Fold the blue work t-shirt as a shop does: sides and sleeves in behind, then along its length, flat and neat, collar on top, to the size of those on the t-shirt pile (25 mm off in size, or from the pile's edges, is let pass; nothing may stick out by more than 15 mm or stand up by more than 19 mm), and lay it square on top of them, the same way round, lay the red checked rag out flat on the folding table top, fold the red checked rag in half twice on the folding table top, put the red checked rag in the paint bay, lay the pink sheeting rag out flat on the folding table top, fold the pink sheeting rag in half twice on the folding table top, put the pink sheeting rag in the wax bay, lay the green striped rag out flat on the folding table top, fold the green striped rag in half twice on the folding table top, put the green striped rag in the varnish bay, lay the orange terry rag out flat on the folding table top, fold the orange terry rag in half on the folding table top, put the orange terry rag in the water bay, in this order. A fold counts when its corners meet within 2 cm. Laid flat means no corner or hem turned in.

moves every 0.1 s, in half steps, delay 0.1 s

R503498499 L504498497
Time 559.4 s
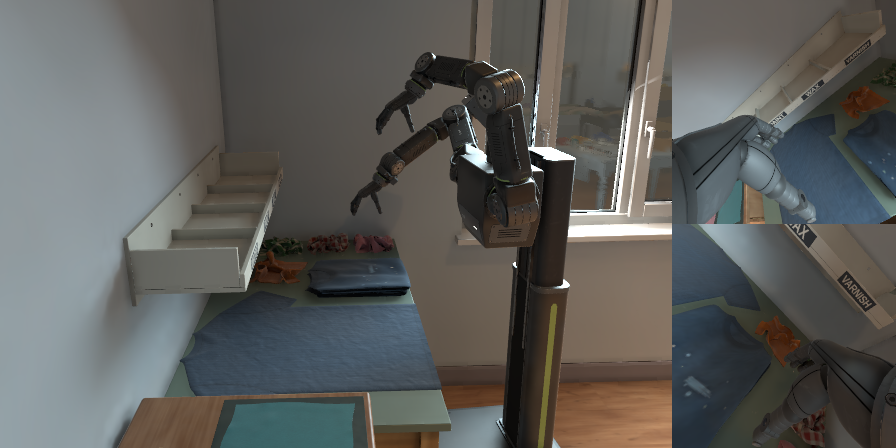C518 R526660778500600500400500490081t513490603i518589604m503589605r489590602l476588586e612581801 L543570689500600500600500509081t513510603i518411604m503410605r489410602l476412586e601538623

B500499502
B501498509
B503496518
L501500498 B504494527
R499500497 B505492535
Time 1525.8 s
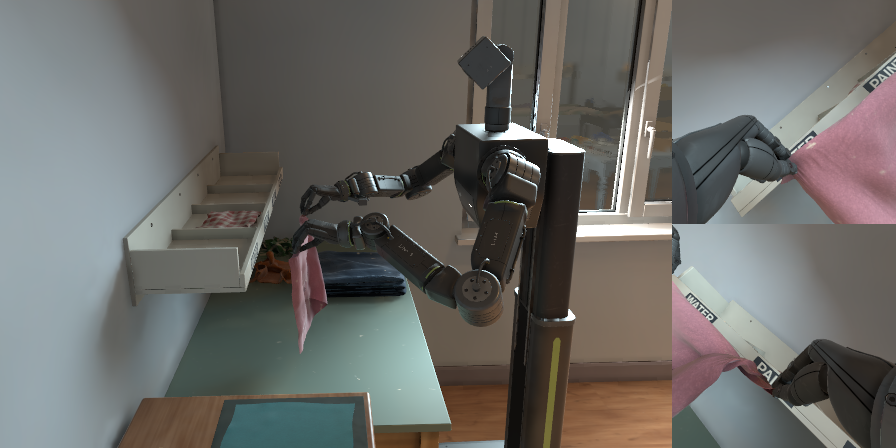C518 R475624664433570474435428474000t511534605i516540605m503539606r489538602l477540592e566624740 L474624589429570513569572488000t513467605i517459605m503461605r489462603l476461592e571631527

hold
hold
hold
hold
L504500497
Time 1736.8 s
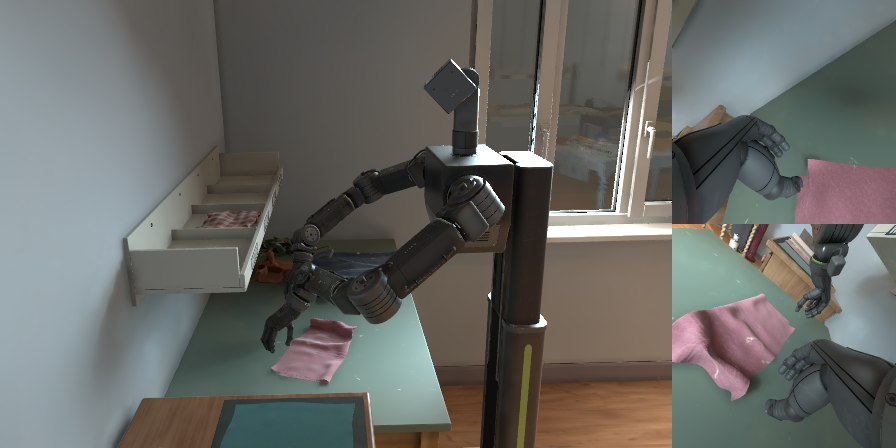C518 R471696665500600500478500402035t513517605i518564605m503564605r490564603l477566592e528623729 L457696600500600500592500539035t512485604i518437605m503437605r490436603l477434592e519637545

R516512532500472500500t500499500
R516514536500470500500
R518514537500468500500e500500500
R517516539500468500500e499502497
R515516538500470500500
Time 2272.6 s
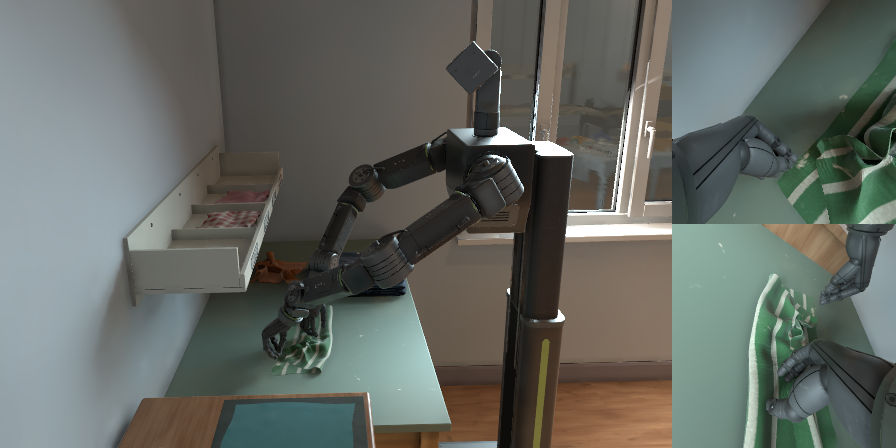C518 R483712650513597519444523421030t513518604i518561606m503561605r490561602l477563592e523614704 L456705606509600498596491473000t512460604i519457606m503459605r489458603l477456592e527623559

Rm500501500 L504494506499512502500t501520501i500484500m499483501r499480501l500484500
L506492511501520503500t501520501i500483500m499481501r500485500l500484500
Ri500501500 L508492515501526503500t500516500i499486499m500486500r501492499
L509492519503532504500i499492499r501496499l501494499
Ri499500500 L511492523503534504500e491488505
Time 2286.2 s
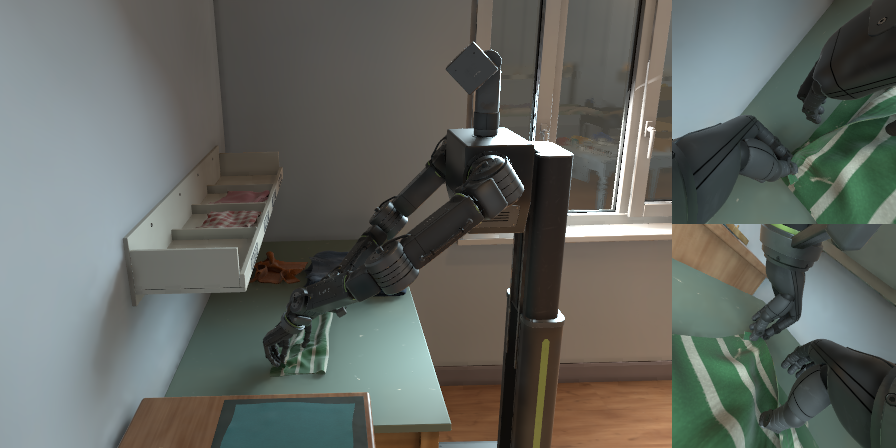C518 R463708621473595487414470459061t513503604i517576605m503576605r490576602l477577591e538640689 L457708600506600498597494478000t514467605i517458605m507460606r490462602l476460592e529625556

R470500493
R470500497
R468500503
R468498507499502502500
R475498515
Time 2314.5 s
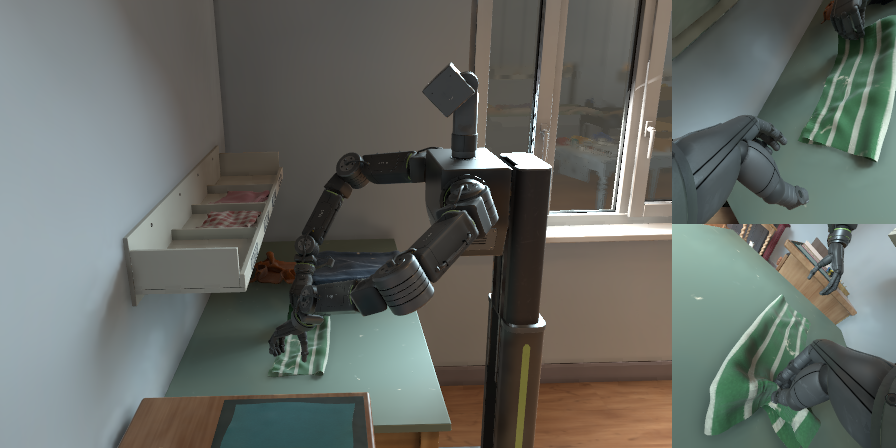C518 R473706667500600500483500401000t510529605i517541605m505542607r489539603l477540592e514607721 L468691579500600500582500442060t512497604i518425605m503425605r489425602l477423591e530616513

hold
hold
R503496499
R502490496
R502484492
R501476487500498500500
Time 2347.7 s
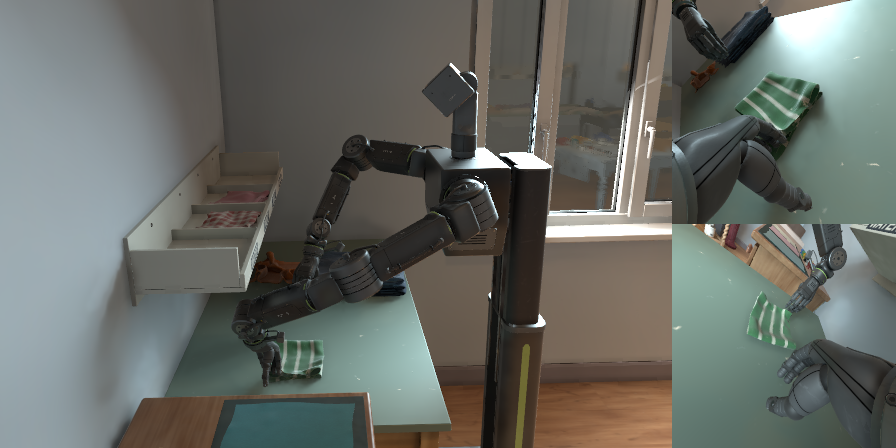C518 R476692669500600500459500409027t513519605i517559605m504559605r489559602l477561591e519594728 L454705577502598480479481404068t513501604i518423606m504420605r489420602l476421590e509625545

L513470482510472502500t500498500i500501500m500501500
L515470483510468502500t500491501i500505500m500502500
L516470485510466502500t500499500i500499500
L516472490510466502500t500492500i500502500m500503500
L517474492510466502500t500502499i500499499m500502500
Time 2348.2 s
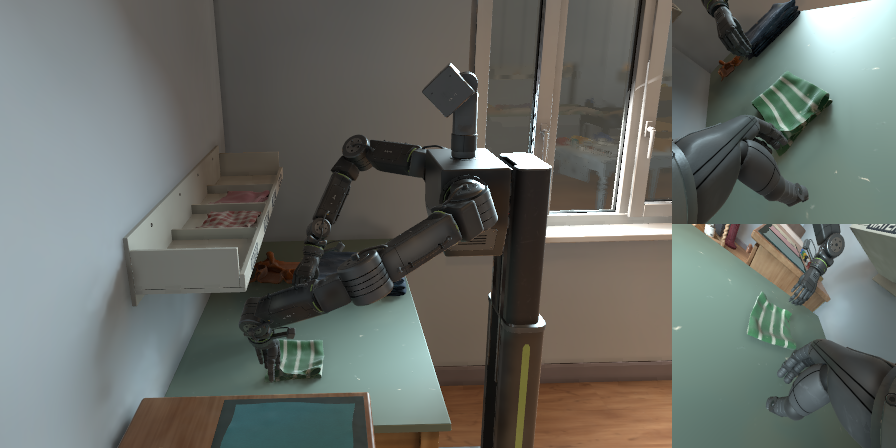C518 R476692669500600500459500409027t513519605i517559605m504559605r489559602l477561591e519594728 L457699574504599487504487401057t513494605i518425606m504424605r489424602l476422591e515621531

L518476495508468502500t500495500i500504500m500502500
L519478498508468502500t500504500i500499500m499500500
L520480500508466502500m499500500
L520480500507466503500m500499500
L521480503507466503500
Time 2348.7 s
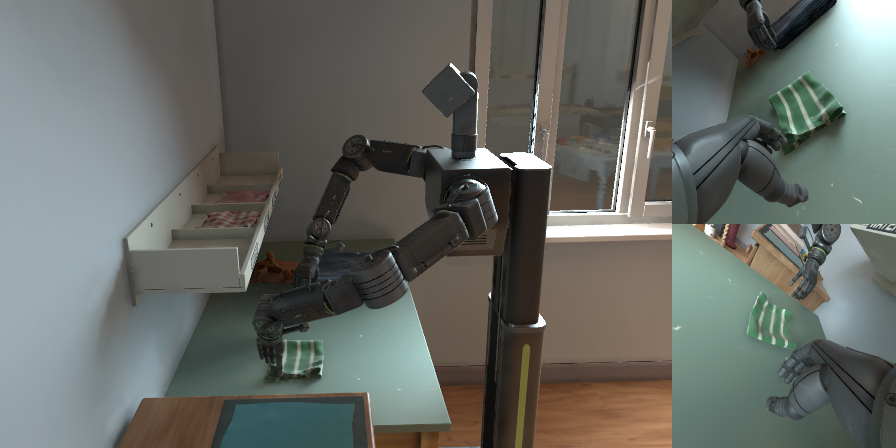C518 R476692669501600500459500409027t513519605i517559605m504559605r489559602l477561591e519594728 L460695574505600493525492404059t513496605i518425606m503424605r489424602l476422591e521617522

L520482505505466503500e517476473
L521484507505466504500
L520484509505466504500
L521486512505466504500
L522486515505468504500
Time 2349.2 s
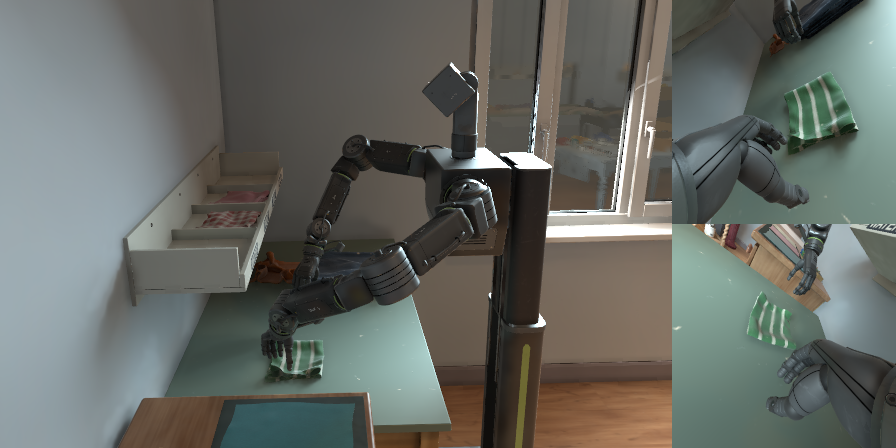C518 R476692669501600500459500409027t513519605i517559605m504559605r489559602l477561591e519594728 L463692575503600497548496412060t513497605i518424606m503424605r489424602l476422591e525612516

L520490514503470504500
L517492515503474504500
L514494513503480504500
L510496511502486501500
L507496508502492501500
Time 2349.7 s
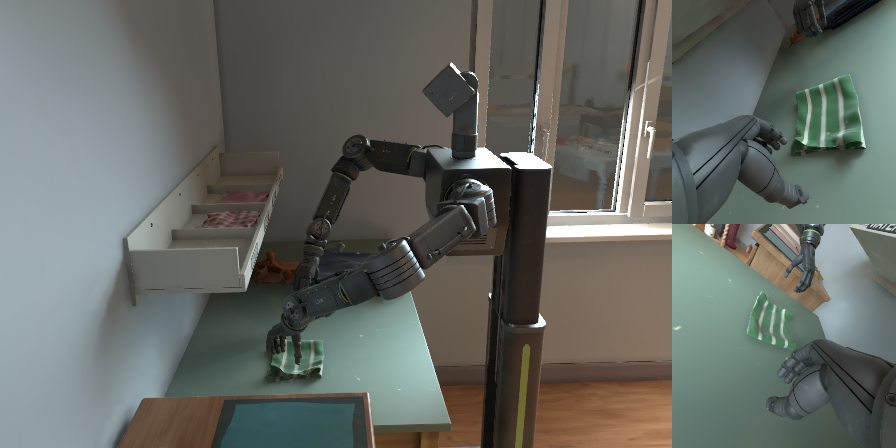C518 R476692669500600500459500409027t513519605i517559605m504559605r489559602l477561591e519594728 L466691578501600499563499423060t513497605i518424606m503424605r489424602l476422591e526609514

L505498504
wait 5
L504500502
hold
hold
hold
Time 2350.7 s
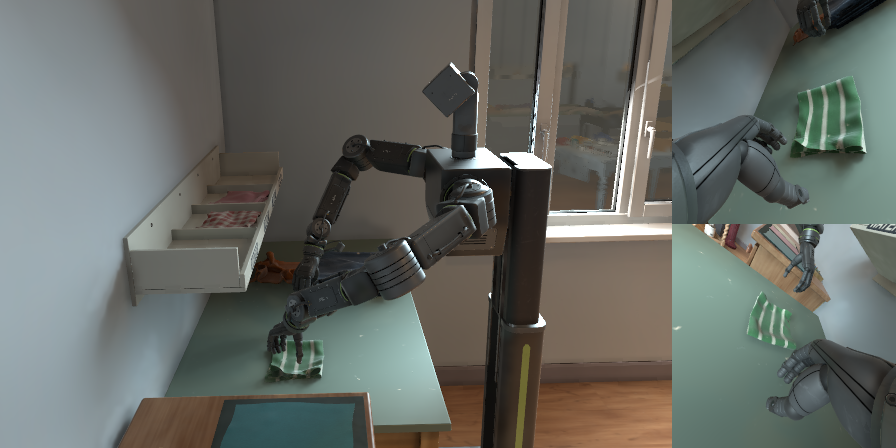C518 R476692669500600500459500409027t513519605i517559605m504559605r489559602l477561591e519594728 L466691578501600500564499423060t513497605i518424606m503424605r489424602l476422591e526609514

L498498504500496500500
L497498507500494500500
L493498514501488503500
L489500519503484504500e488504512
L485502528505480504500
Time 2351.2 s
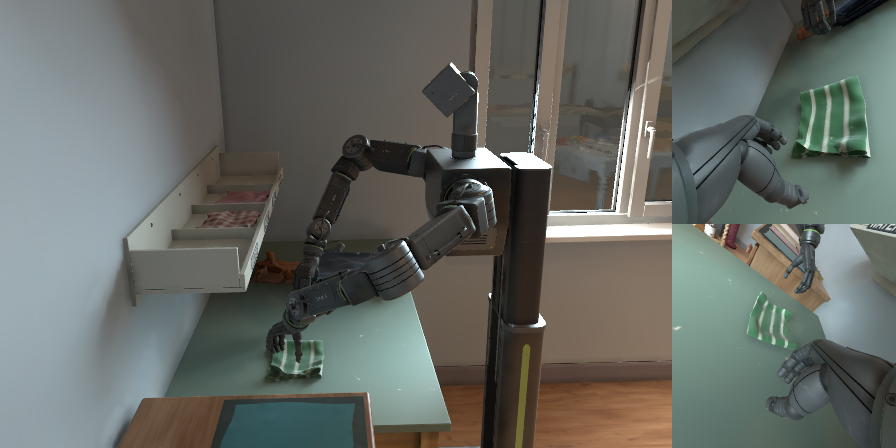C518 R476692669500600500459500409027t513519605i517559605m504559605r489559602l477561591e519594728 L465691580500600500568500427060t513497605i518424606m503424605r489424602l476422591e525610515

L480502533505476504500
L479506535504474506500
L476508533504470506500
L476510533505470509500
L476510533505468509500
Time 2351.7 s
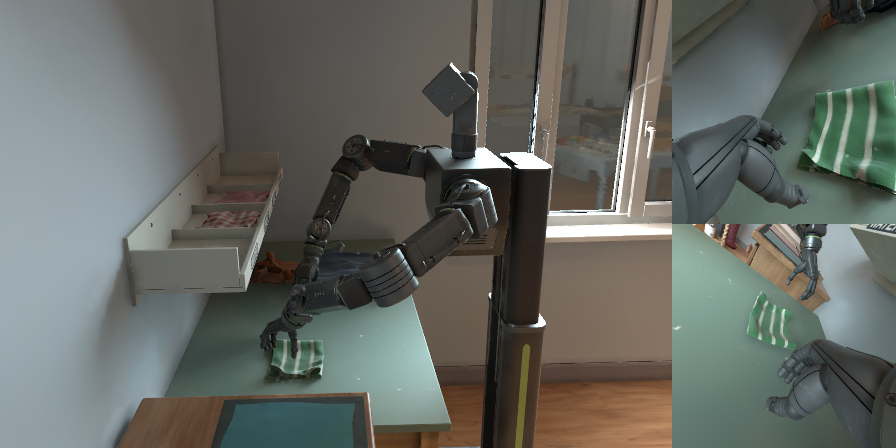C518 R476692669500600500459500409027t513519605i517559605m504559605r489559602l477561591e519594728 L460692587496600503580505441060t513497605i518424606m503424605r489424602l476422591e523617519

L475512530506468511500
L474514528506466511500
L473518525506466511500
L474520523504466511500
L475522519503466512500
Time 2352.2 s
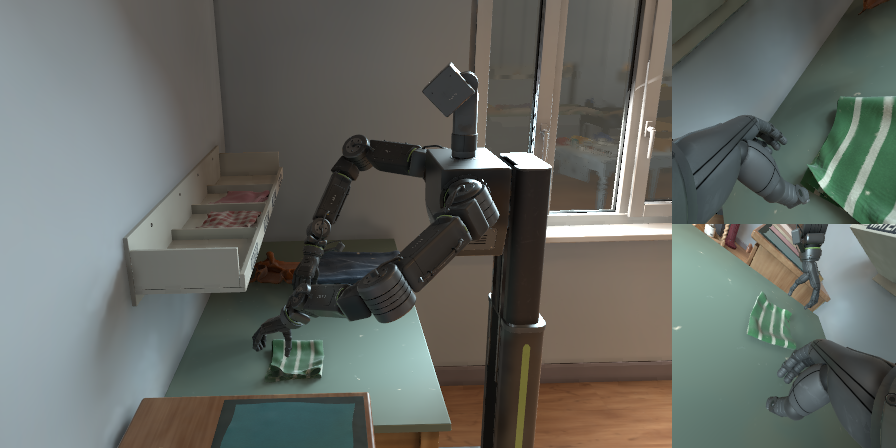C518 R476692669500600500459500409027t513519605i517559605m504559605r489559602l477561591e519594728 L453696593488599504592513464060t513497605i518424606m503424605r489424602l476422591e523627525

L477524516503466512500
L477528511503468512500
L478532510502468514500
L479534508502470514500
L483536503501470512500e500540542
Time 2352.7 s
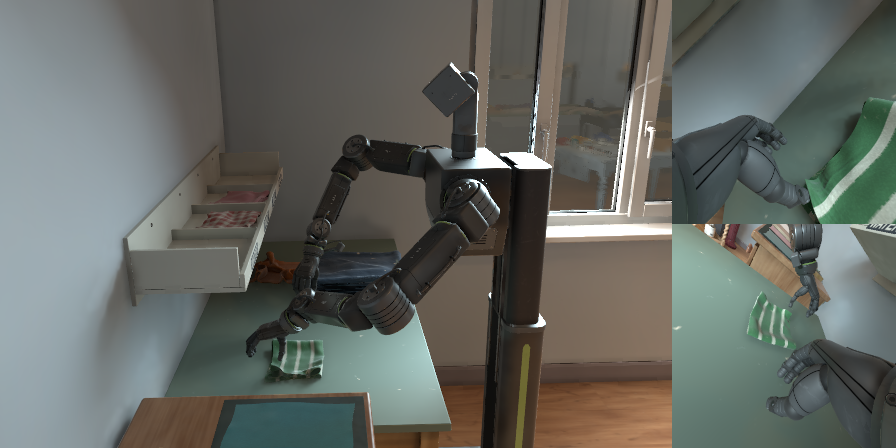C518 R476692669500600500459500409027t513519605i517559605m504559605r489559602l477561591e519594728 L448702595478598503597522486060t513497605i518424606m503424605r489424602l476422591e524638532

L486536493501472507500
L488534483500474504500
L488528479499482502500
L489520477
L490510480
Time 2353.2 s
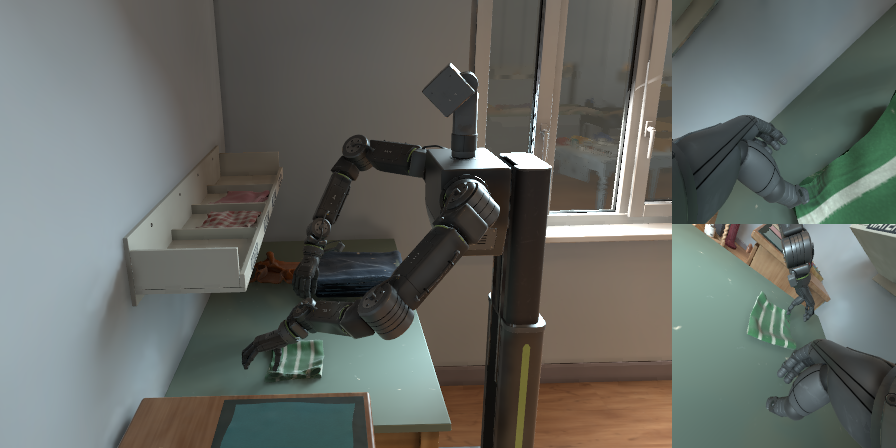C518 R476692669500600500459500409027t513519605i517559605m504559605r489559602l477561591e519594728 L445708592476597500597524500060t513497605i518424606m503424605r489424602l476422591e524643537

L492506485
L496502489
L498500495
hold
hold
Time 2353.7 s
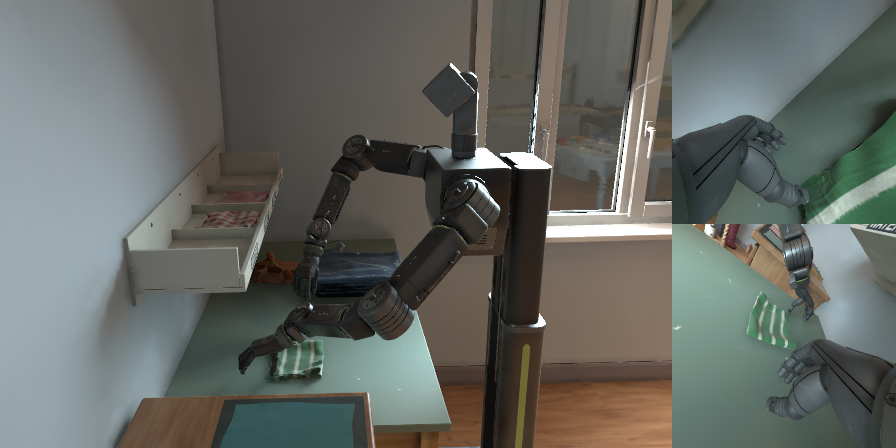C518 R476692669500600500459500409027t513519605i517559605m504559605r489559602l477561591e519594728 L444709590476597500597524500060t513497605i518424606m503424605r489424602l476422591e524643537

hold
hold
L503500499
L503502499
L503504499
L502504501
L502504501
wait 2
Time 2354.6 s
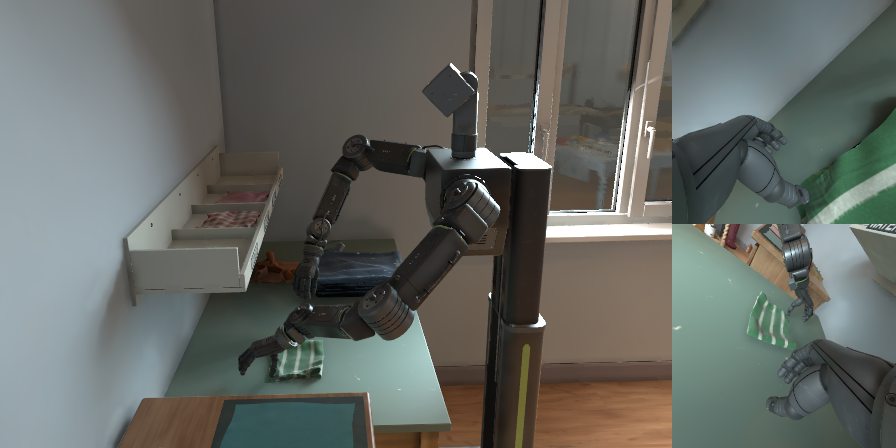C518 R476692669500600500459500409027t513519605i517559605m504559605r489559602l477561591e519594728 L444710590476597500597524500060t513497605i518424606m503424605r489424602l476422591e524643538

hold
L501494498
L500486496
L500472491
L503462488500502500500
L511456485500512496500
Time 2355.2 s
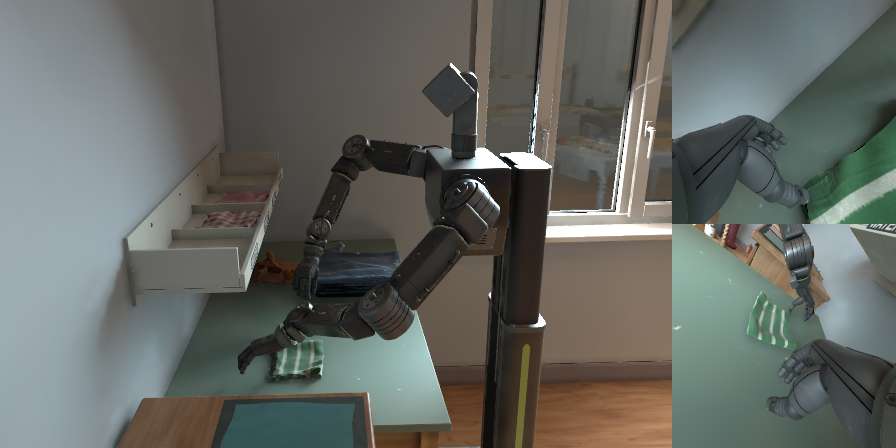C518 R476692669501600500459500409027t513519605i517559605m504559605r489559602l477561591e519594728 L444707589476597500597524499060t513497605i518424606m503424605r489424602l476422591e524642536

L521456483500522491500
L530460483500528487500
L537466486499532484500
L544468490498532481500
L551468495498534481500
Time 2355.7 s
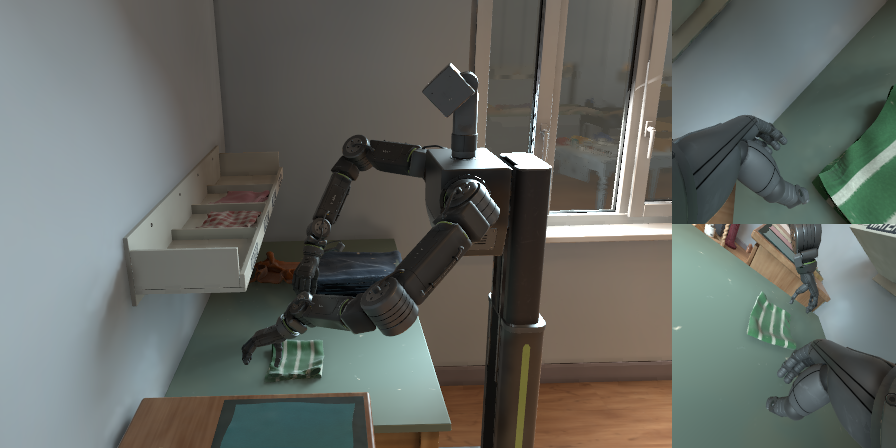C518 R476692669501600500459500409027t513519605i517559605m504559605r489559602l477561591e519594728 L450699586485599502597515482060t513497605i518424606m503424605r489424602l476422591e525633526

L555470499496532480500e499448464
L559474501495530482500e498452471
L556480504496526485500
L549484503495522487500
L539490503496516489500
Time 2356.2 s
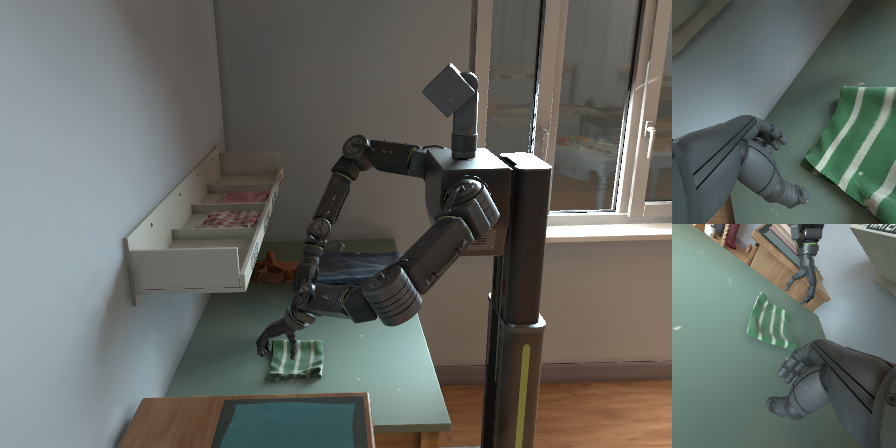C518 R476692669500600500459500409027t513519605i517559605m504559605r489559602l477561591e519594728 L462694587497600501592503461060t513497605i518424606m503424605r489424602l476422591e526625520

L529494500497510492500
L517496501
L511498501
hold
hold
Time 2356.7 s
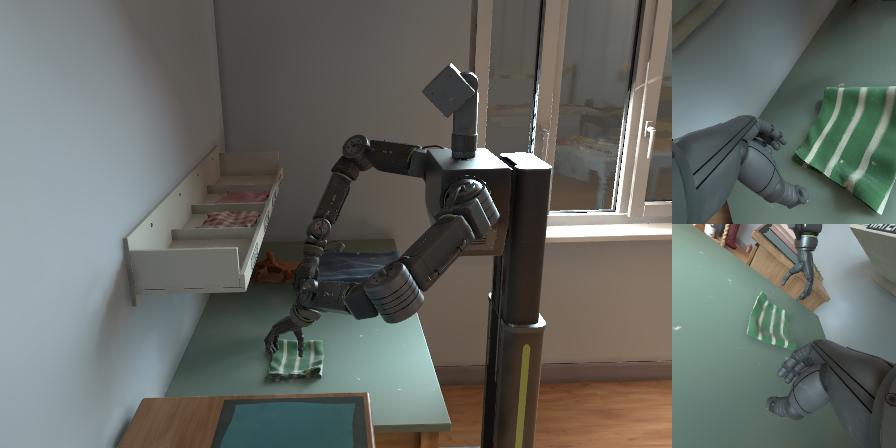C518 R476692669500600500459500409027t513519605i517559605m504559605r489559602l477561591e519594728 L464693587500600500591500458060t513497605i518424606m503424605r489424602l476422591e527623519

hold
L500500500500504500500t500499500i500501500m500501500r500501500l501501500
L498500504500508500500t500495500i500502500m500502500
L495502506500516500500t500499500i500501500
L494504508500522500500t500494500i500503500m500502500
L493506510500528500500t500502500i500499500m500500501l500502501
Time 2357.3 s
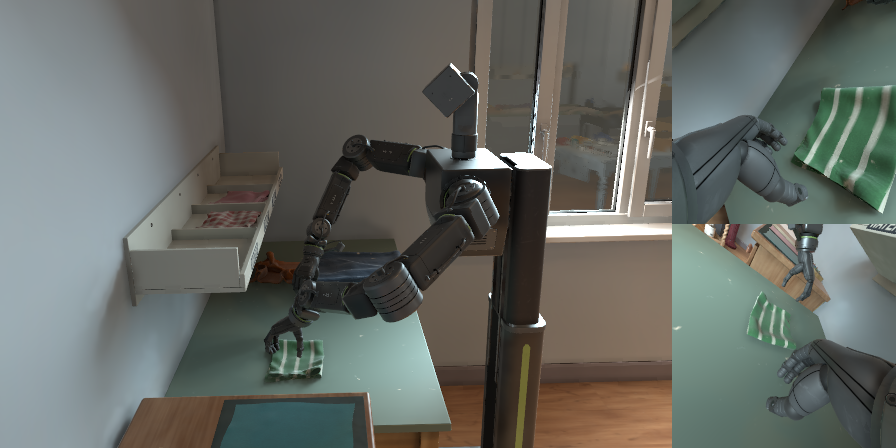C518 R476692669500600500459500409027t513519605i517559605m504559605r489559602l477561591e519594728 L463694588500600500586500450054t513493605i518427606m503426605r489425602l477423591e526622519

L490508511500532500500i500499500m500499500
L490510513501536498500m500499500l500501501
L489510515501538498500l500499500
L488508516500538500500
L488508516500538500500e466476530
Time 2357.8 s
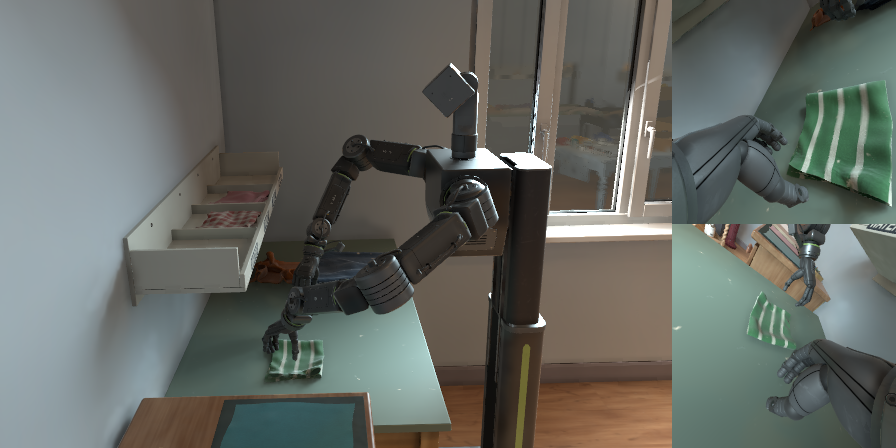C518 R476692669500600500459500409027t513519605i517559605m504559605r489559602l477561591e519594728 L461697591501600500571499429058t513496605i518425606m503425605r489425602l477424591e521619523

L489508515500538500500e468480531
L489510515500536500500e471492533
L490510517502536501500
L490510517503538499500
L491510515503538499500
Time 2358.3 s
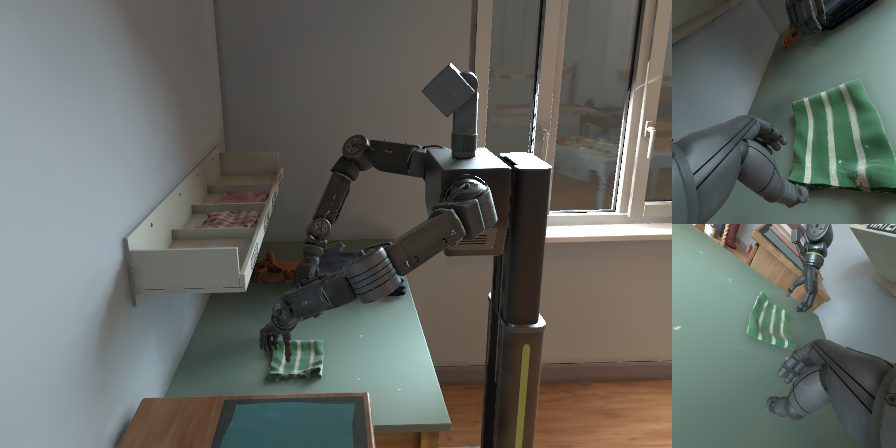C518 R476692669500600500459500409027t513519605i517559605m504559605r489559602l477561591e519594728 L458699594501600500552499414058t513496605i518425606m503425605r489425602l477424591e516618528

L492510516501538498500
L492508516501538498500
L494508517501538498500
L494508517503538499500
L494508517503538499500
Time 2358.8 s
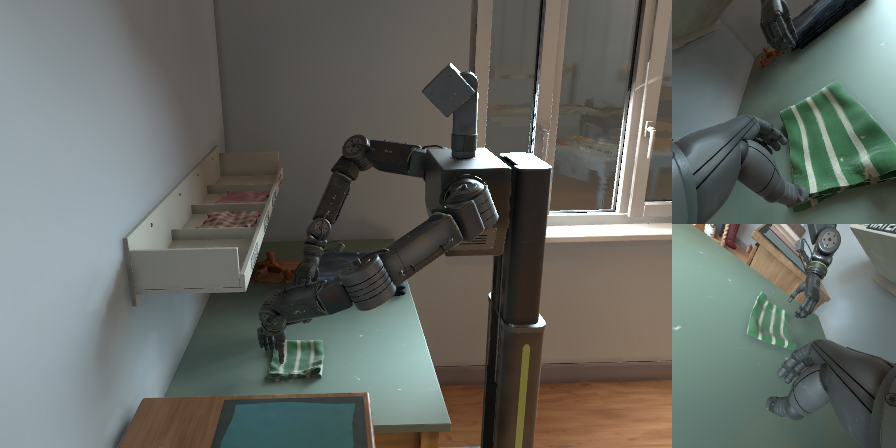C518 R476692669500600500459500409027t513519605i517559605m504559605r489559602l477561591e519594728 L456701598503600500527499404058t513496605i518425606m503425605r489425602l477424591e514625535

L494508517503538499500
L494506517501538498500
L495508520501538498500
L495510520501536498500
L496520518501534498500
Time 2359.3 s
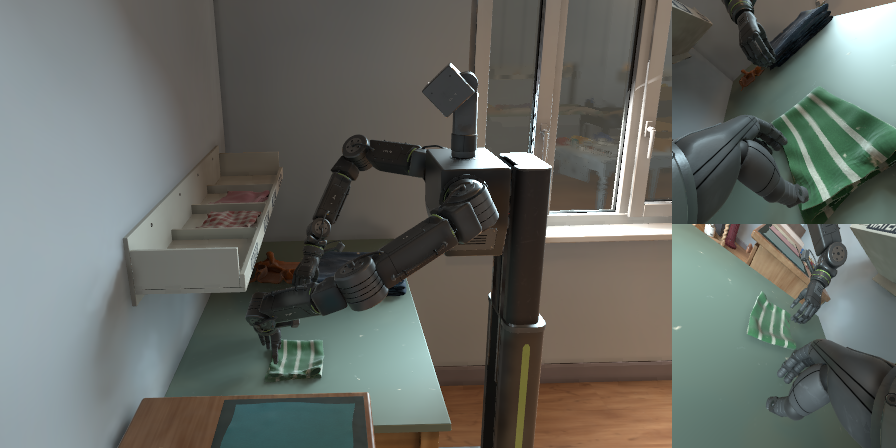C518 R476692669500600500459500409027t513519605i517559605m504559605r489559602l477561591e519594728 L455703602505600501497501400058t513496605i518425606m503425605r489425602l477424591e511629547

L497528516501530498500
L499534511500520500500
L502536505500512500500
L504530502
L504524500
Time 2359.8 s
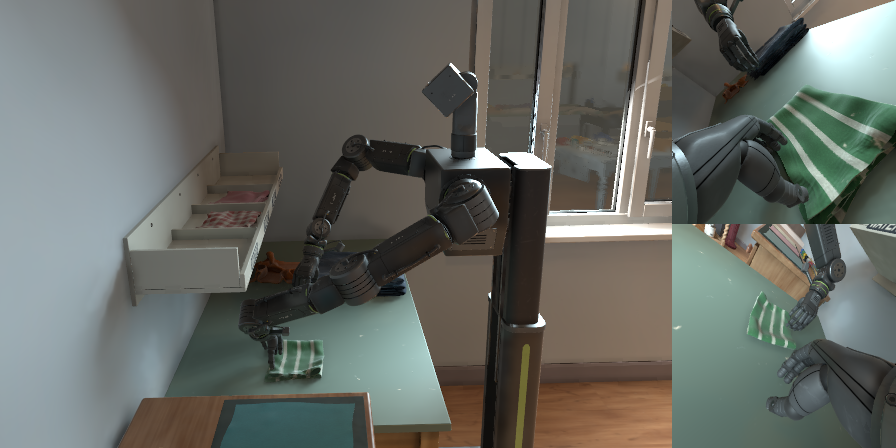C518 R476692669500600500459500409027t513519605i517559605m504559605r489559602l477561591e519594728 L454710604506600501485502401058t513496605i518425606m503425605r489425602l477424591e509634561

hold
Lr500502500l500501500
L503500499t500494500i500503500m500502500r500506500l500505501
Lt500488500i500505500m500503500
Lt501486499i500507500m500504499
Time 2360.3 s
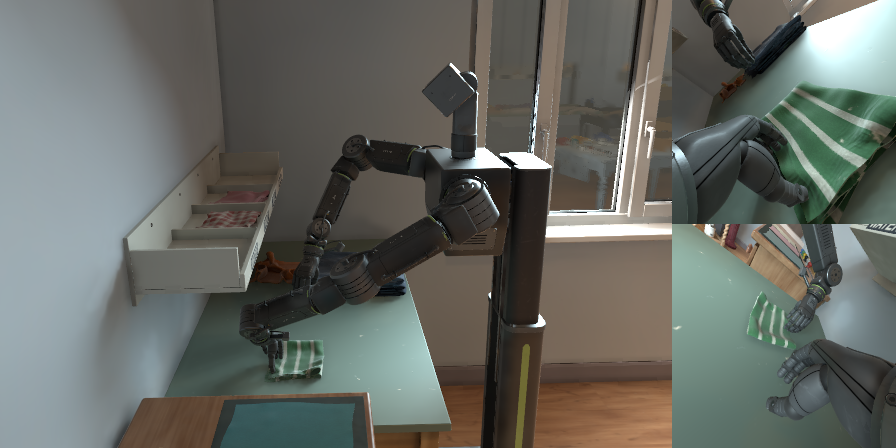C518 R476692669500600500459500409027t513519605i517559605m504559605r489559602l477561591e519594728 L454712604506600500485501401052t513491605i518428606m503426605r489429602l477428592e509634564

Lt500491500m500505500r500504500l500504500
Li500505500m500506500r500506500l500506500
Li500504499m500506500r500508500l500507500
Lt500500499m500505500r500507500l500507500
L505500498i500503500m500504500r500506500l500506500
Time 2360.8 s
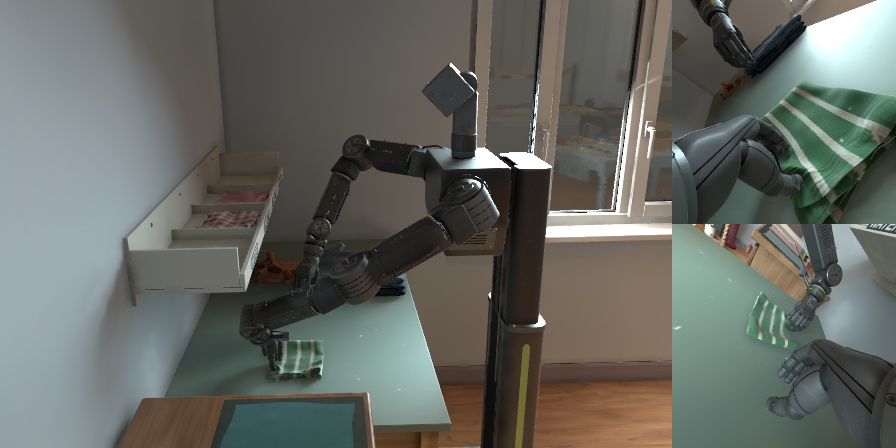C518 R476692669500600500459500409027t513519605i517559605m504559605r489559602l477561591e519594728 L454712604506600500485501401035t513483605i518435605m504434605r489438602l477436592e509634564

L505502498m500503500
L505504498t500501500
L504504500r500501500
L504504500
Lr500501500l500501500
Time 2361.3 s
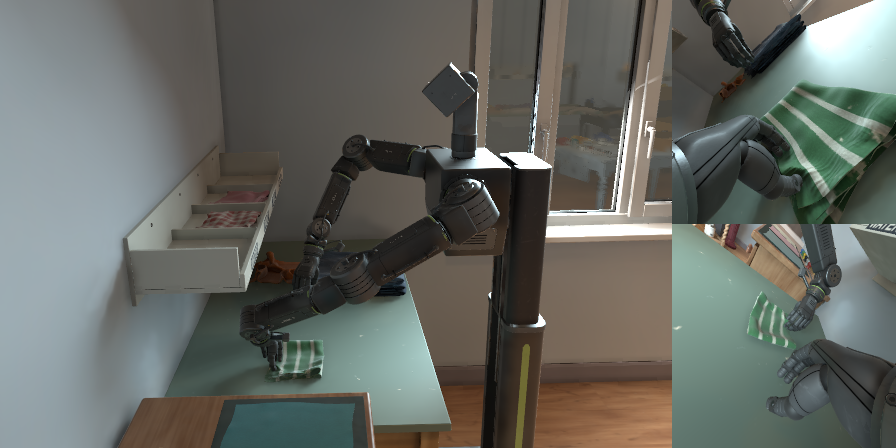C518 R477692669500600500459500409027t513519605i517559605m504559605r489559602l477561591e519594728 L454712604505600500485501401034t513483604i518437605m504437605r489441602l477440592e509635565

hold
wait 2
L504502495t500503501i500498500m500499501r500498500l500498500
L504502491t499510501i500490501m500491501r500488501l500490500
L503502488t499519501i500483501m500483501r500482501l499481498
L502502486t500521500i500483500m500481500r500479500l499480496
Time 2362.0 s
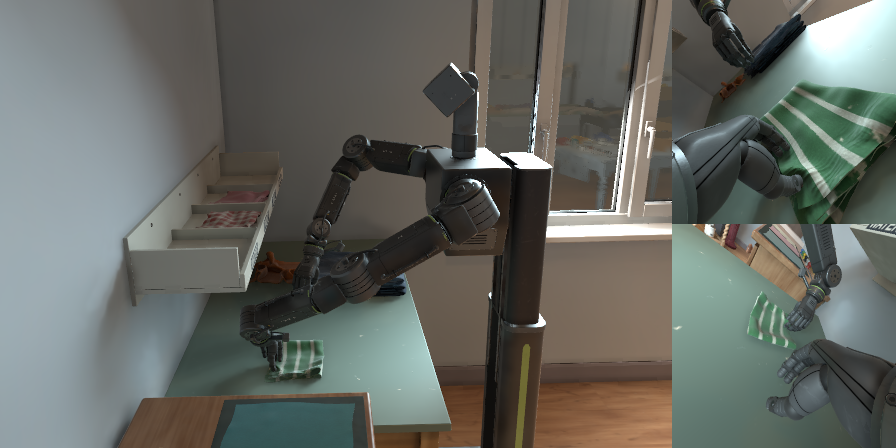C518 R477692669500600500459500409027t513519605i517559605m504559605r489559602l477561591e519594728 L454712604505600500485501401040t513485605i518432606m504434605r489436603l477435592e509635565

L502504486t500521499i500487499m500482500r500485499l500487496
L503504488t500518497i500494499m500485499r500491499
Lt500514497m499488499
Lt500509497m499490499
hold
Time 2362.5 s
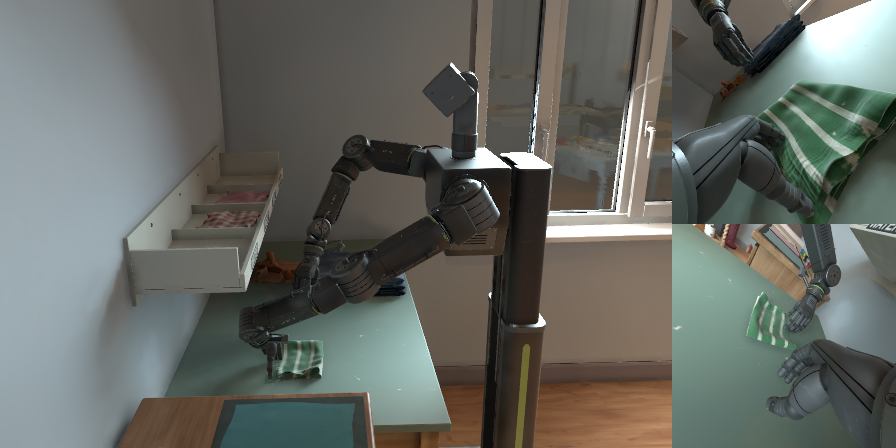C518 R476692669500600500459500409027t513519605i517559605m504559605r489559602l477561591e519594728 L453713602505600501485501401081t512510603i518416605m503413604r489417603l476418588e509635566

Lt500496501i500501500m500499500r500501500
Lt500486504i500505501m500505501r500504500l500502501
Lt500479504i500508501m500508501
Lt501480503i500508501m500508501
Lm500507501l500501501
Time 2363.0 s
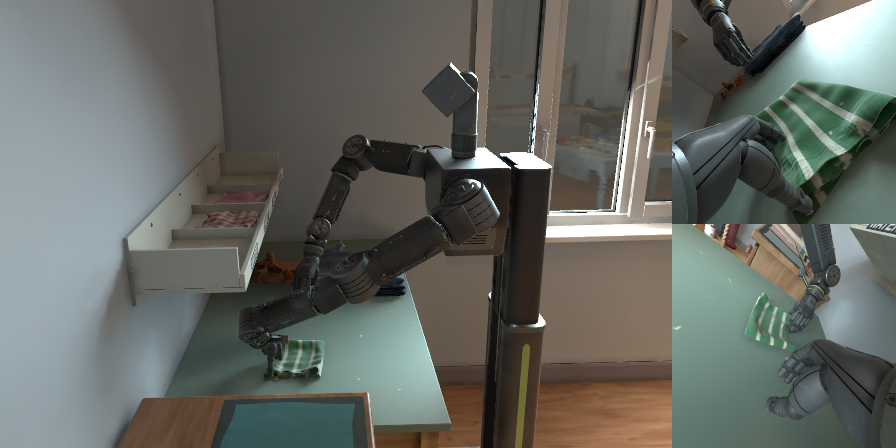C518 R476692669500600500459500409027t513519605i517559605m504559605r489559602l477561591e519594728 L454713602506600501485502401068t512498606i518421606m503414605r489420602l476419589e509635566

Lt500494500r500502500l500501501
Lt500502499i499500500l500502501
Lt500505499i500499500r500502500
Lt500507499i500498499r500502500
Lt500506499l500501501
